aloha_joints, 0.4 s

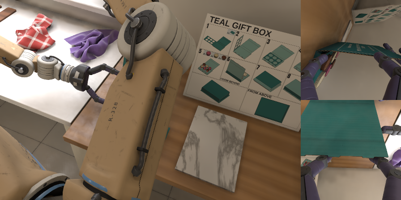R joints 121 -8 -117 60 -66 22 62, 541 -50 190, 34 6 -94, -17 99 0, 73, tips 0 -45 146, 0 44 147. L joints 75 33 -124 87 32 16 -79, 471 25 77, 31 -94 -14, 46 2 89, 92, tips 0 54 146, 0 -54 146. Torso joints 443. Base. Camera 17 -355 710, 58 30 -76, 53 -85 6
[1.314, 0.571, -2.165, 1.512, 0.562, 0.273, -1.376, 0.73, 0.000, 0.054, 0.146, 0.000, -0.054, 0.146, 2.103, -0.137, -2.038, 1.048, -1.151, 0.381, 1.082, 0.58, 0.000, -0.045, 0.146, 0.000, 0.044, 0.147, 0.443, 0.000, 0.000, 0.000]

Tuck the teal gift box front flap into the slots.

[1.379, 0.676, -2.143, 1.765, 0.375, 0.029, -1.112, 0.58, 0.000, 0.052, 0.146, 0.000, -0.052, 0.147, 2.102, -0.137, -2.039, 1.046, -1.151, 0.382, 1.082, 0.58, 0.000, -0.046, 0.146, 0.000, 0.044, 0.147, 0.443, 0.000, 0.000, 0.000]
